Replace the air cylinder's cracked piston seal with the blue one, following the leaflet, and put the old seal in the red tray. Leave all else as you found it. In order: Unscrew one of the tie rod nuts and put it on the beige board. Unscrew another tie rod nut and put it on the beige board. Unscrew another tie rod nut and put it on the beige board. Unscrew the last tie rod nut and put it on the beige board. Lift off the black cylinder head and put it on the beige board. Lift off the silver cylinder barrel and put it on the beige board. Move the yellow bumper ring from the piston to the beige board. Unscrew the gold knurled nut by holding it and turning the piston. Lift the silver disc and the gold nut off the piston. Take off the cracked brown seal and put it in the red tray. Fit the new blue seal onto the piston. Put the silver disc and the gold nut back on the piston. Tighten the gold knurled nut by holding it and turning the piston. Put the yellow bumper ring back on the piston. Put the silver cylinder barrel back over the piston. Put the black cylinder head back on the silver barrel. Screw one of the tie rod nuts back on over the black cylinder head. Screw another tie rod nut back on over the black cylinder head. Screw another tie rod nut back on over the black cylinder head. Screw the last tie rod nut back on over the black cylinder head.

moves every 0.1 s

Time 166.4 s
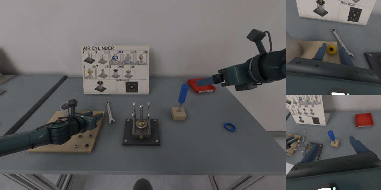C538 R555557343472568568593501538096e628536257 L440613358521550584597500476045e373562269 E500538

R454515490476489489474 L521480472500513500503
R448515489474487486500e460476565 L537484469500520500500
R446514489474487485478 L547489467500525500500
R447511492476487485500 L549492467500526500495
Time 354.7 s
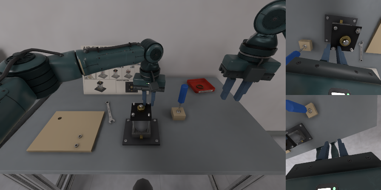C538 R566562326500600499598500482028e618531277 L503587346500600500400500502020e436534312 E500538

L499500501500437500500
L500499500500438500500
L500500500500439500500
L500500500500448500500e501497500
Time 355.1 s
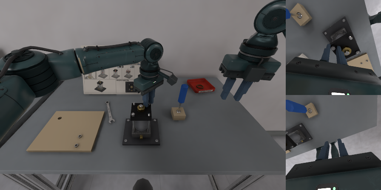C538 R566562326500600499598500482028e618531277 L503586346500600500434500425020e436533312 E500538

L501500500500460500500
L501499500500475500500
L501500500500488500480
L500500500500496500500
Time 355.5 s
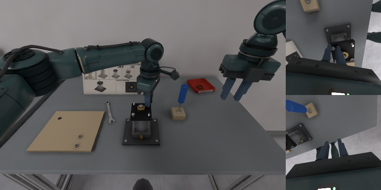C538 R566562326500600499598500482028e618531277 L504586346500600500461500408013e437532311 E500538

hold
hold
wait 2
L500500499500525500500
L499500499500550500500e499500500
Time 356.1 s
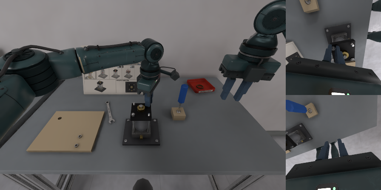C538 R566562326500600499598500482028e618531277 L503586346500600500450500413012e437532311 E500538

L499500499500562500500
L500500500500563500500
L500500500499563500500e500502500
L500500501500562500500
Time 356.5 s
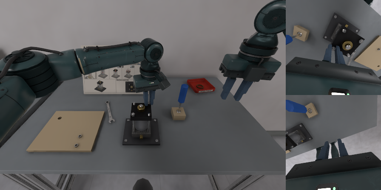C538 R566562326500600500598500482028e618531277 L503586346500600500401500485012e437533312 E500538

L500499501500562500500
L500499501500563500500
L500499501500563500500e500502500
L500500501500563500500
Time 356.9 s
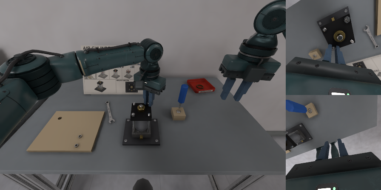C538 R566562326500600499598500482028e618531277 L503586346500600500426500567012e437535312 E500538

L500500501501563500500e500498500
L501500501501563500500
L501500500500562500500
L501500500500562500500
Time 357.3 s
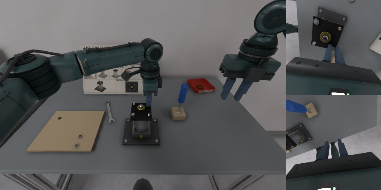C538 R566562326500600499598500482028e618531277 L503586347500600500507500600012e437535312 E500538

L501500500500562500500e500501500
L501500500500563500500
L501500499500563500500
L501500499500563500500e500501500
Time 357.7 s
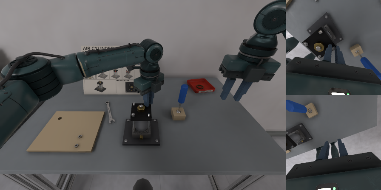C538 R566562326500600499598500482028e618531277 L503587347500600500582500557012e437536312 E500538

L501500499500563500500
L501500499499562500500
L501500499499562500500e501502500
L500500499499562500500
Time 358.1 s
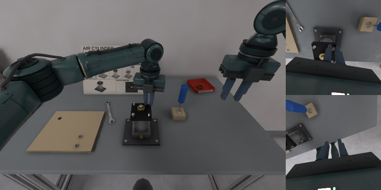C538 R566562326500600499598500482028e618531277 L503587347499600500596501471012e437537312 E500538

L500501498500553500500
L500501498500541500500e499499500
L500501499499525500500
L500501499499512500514
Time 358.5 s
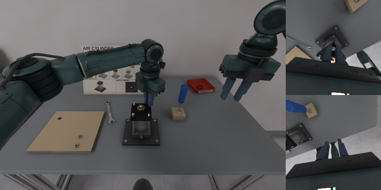C538 R566562326500600499598500482028e618531277 L503587347500600500563501422012e437537312 E500538

L500501499499504500508
hold
hold
L500500500500495500500
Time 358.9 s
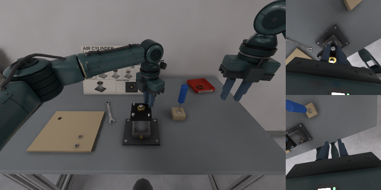C538 R566562326500600499598500482028e618531277 L503587346500600500560500420020e437537312 E500538

L500500500500475500500
L500500501500452500500
L500500501500440500500e498497499
L500500500500438500500
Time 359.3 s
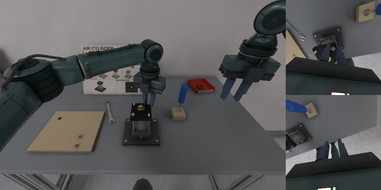C538 R566562326500600499598500482028e618531277 L503587347500600499593500464020e437537312 E500538

L500500500500438500500
L500500500500437500500
L499500500500437501500e501496500
L499500500500437501500
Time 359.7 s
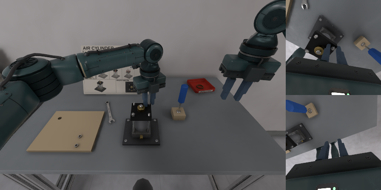C538 R566562326500600499598500482028e618531277 L503587347500600500586500550020e437536312 E500538

L499499500500437500500
L500500499500438500500
L499500499500437500500e499498500
L500501499500437500500
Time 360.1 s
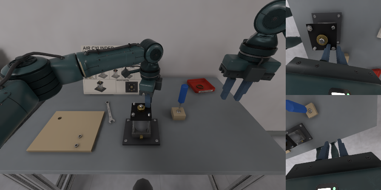C538 R566562326500600499598500482028e618531277 L503587346500600500515500599020e436536312 E500538

L500500500500437500500e499494499
L500500500500437500500
L500498501500437500500
L501498500500438500500
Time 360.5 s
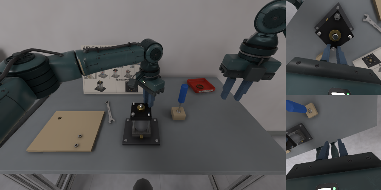C538 R566562326500600499598500482028e617531277 L503586346500600500431500572020e436534312 E500538

L500500500500438500500e501497500
L500501500500438500500
L500500500500437500500
L500500500500437500500e501498500
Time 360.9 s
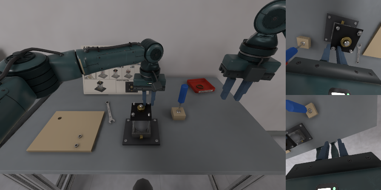C538 R566562326500600499598500482028e618531277 L503586346500600500400500492020e437534312 E500538

L500500500500437500500
L500500500500439500500e499495499
L500501500500447500500
L500500500501459500500
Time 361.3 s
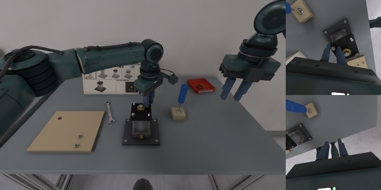C538 R566562326500600499598500482028e618531277 L503587346499600500440500420020e437532312 E500538

L500500500500475500500
L500499500500489500480
L501500500500496500500
hold
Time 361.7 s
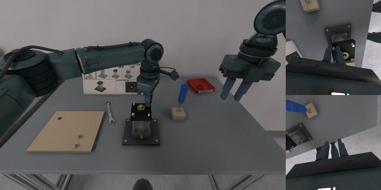C538 R566562326500600499598500482028e618531277 L503587346499600500461500408012e437532311 E500538

L500500499
hold
hold
L500500499500525500500
L500500499500550500500e499501500
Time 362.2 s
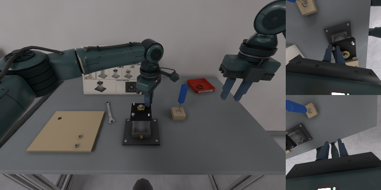C538 R566562326500600499598500482028e618531277 L503587346499600501441500419012e437532311 E500538

L500500499500562500500
L500500499499563500500
L500500499499564500500e500501500
L500500499499563500500
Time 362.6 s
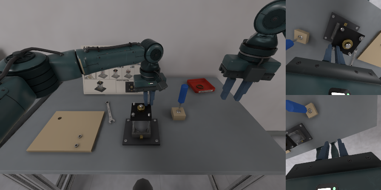C538 R566562326500600499598500482028e618531277 L503587346500600501400500496012e437533312 E500538

L500500499500563500500
L500500499500563500500
L500500499500563500500e499501500
L500499499500563500500
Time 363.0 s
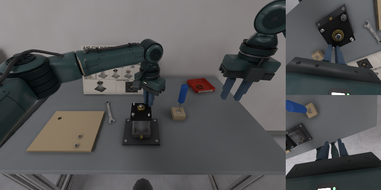C538 R566562326500600499598500482028e618531277 L503587346501600500434500575012e436535312 E500538

L500500499500563500500
L500500499500562500500
L500500499500563501500e501500500
L500500499500563501500
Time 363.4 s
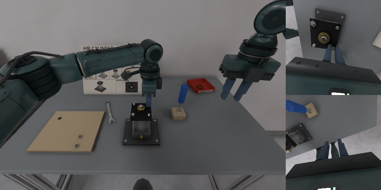C538 R566562326500600499598500482028e618531277 L503587346500600500518500598012e436536312 E500538

L500500499500562500500
L500500500500563500500e500500500
L500500500500563500500
L500500500500563500500
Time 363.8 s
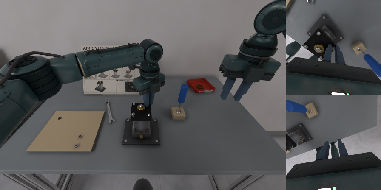C538 R566562326500600499598500482028e618531277 L503587347500600500588500547012e436536312 E500538

L500500500500563500500
L500500499500563500500e500499500
L500500499500563500500
L500500499500561500500
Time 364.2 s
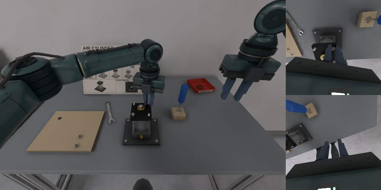C538 R566562326500600499598500482028e618531277 L503587347500600500592500461012e436536312 E500538

L500500499500551500500
L500500499500541500500
L500500499500525500500
L499500500500512500514
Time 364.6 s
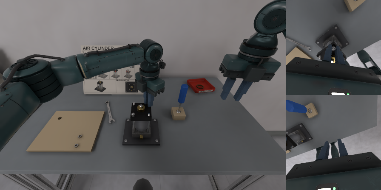C538 R566562326500600499598500482028e618531277 L503587347500600500561500421012e436537312 E500538

L499500500500504500508
hold
hold
hold
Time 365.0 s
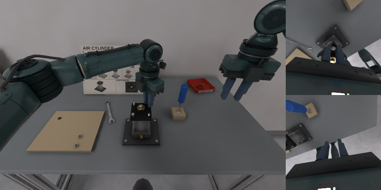C538 R566562326500600499598500482028e618531277 L503587347500600500560500420019e436538312 E500538

hold
L501500500500496500500
L501500500500475500500e501496500
L500500500500452500500
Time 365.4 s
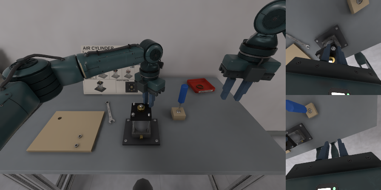C538 R566562326500600499598500482028e618531277 L503587347500600500577500436020e436537312 E500538

L500500500500440500500
L500500500500437500500e500499500
L501500500500437500500
L500499500500437500500e501495500
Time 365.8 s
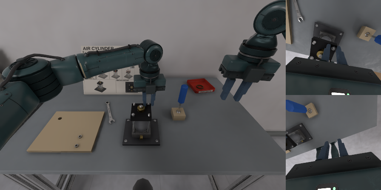C538 R566563326500600499598500482028e618531277 L503587347500600500598500519020e436537312 E500538

L500500499499437500500
L500500500500437500500
L500500500500438500500
L500501500500438500500e500497500
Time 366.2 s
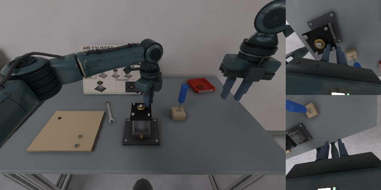C538 R566562326500600499598500482028e618531277 L503587346500600500546500589020e436536312 E500538

L500500500500437500500
L500500500500437500500
L500500500500437500500e501498500
L500500500500438500500
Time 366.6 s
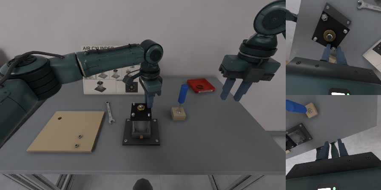C538 R566562326500600499598500482028e618531277 L503587346500600500459500591020e436535312 E500538

L500499500500437500500
L500500500500437500500e499497499
L500500501500438500500
L500500501500437500500
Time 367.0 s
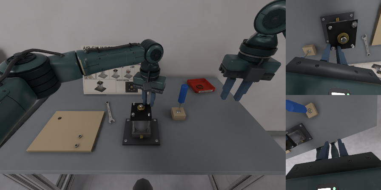C538 R566562326500600499598500482028e618531277 L503587346500600500403500525020e437534312 E500538

L500500500500437499500e500496500
L500500500500438499500
L500499500500437500500
L500500500500439500500
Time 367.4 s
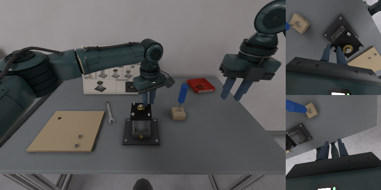C538 R566562326500600499598500482028e618531277 L503587346500600500420500440020e437533312 E500538

L500501499500448500500e500497500
L500501499500459500500
L500500500500475500500
L500500500500488500480
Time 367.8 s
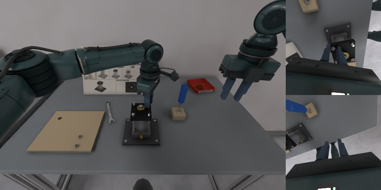C538 R566562326500600499598500482028e618531277 L503587346500600500459500409020e437532312 E500538

hold
hold
hold
hold
hold
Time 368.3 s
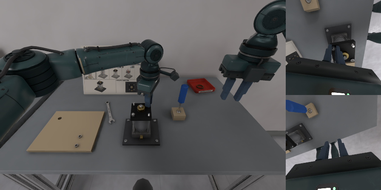C538 R566562326500600499598500482028e618531277 L503587346500600500461500408012e437532312 E500538

L500500499500522500500
L500500499500543500500
L500500499500553500500e499502500
L500500499500555500500
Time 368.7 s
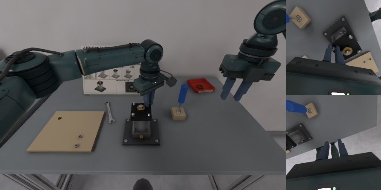C538 R566562326500600499598500482028e618531277 L503587346500600501416500445012e437533312 E500538

L500500499500555500500
L500500499500555500500e499501500
L500500499500555500500
L500500500500555500500
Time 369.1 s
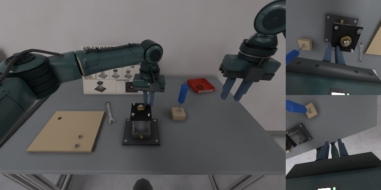C538 R566562326500600499598500482028e618531277 L503587346501600501402500520012e436534312 E500538

L500500500500555501500e501501500
L500500500500555501500
L500500500500555500500
L500500500500554500500e500500500
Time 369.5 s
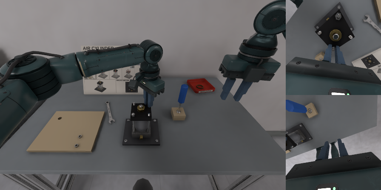C538 R566562326500600499598500482028e618531277 L503587346501600500445500584012e436535312 E500538

L500500499500555500500
L500500499500555500500
L500500499500555500500
L500500499500555500500e500501500
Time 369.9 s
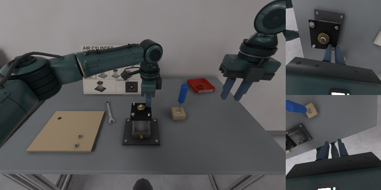C538 R566562326500600499598500482028e618531277 L503587346501600500520500598012e436536312 E500538

L500500499500555500500
L500500499500555500500
L500500500500555500500e500501500
L500500500500552500500
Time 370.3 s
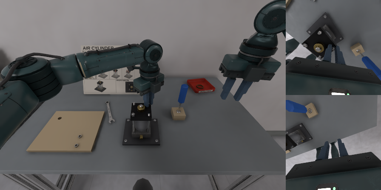C538 R565562326500600499598500482028e618531277 L503587347500600500583500555012e436537312 E500538

L500500500500541500500
L500500499500528500500
L500500499500521500500
L500500499500520500500
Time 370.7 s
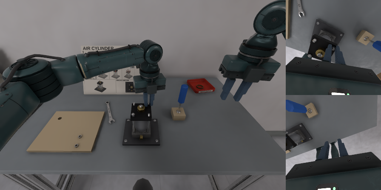C538 R566563326500600499598500482028e618531277 L503587347500600500598500518012e436537312 E500538

L500500499500515500500
L500500499500510500500
L500500499500507500500e500497500
L500500499500507500500
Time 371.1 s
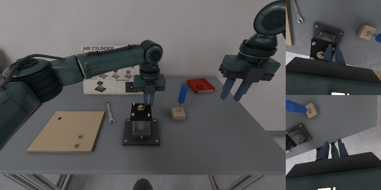C538 R566562326500600499598500482028e618531277 L503588347500600500600500504012e436537312 E500538

L500500499500507500500
L500500499500507500500
L500500499500507500500
L500500499500507500500
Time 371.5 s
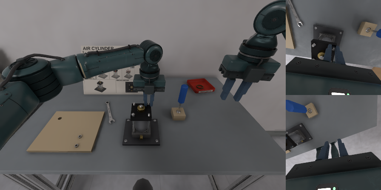C538 R566563326500600499598500482028e618531277 L503588347500600500600500494012e436537312 E500538

L500500499500507500500
L500500499499507500500
L500500500500498500500
hold
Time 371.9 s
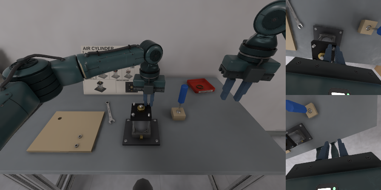C538 R566563326500600499598500482028e618531277 L503588347500600500600500492012e436537312 E500538

hold
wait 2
L500500500500499500514
L500500500500499500509
hold
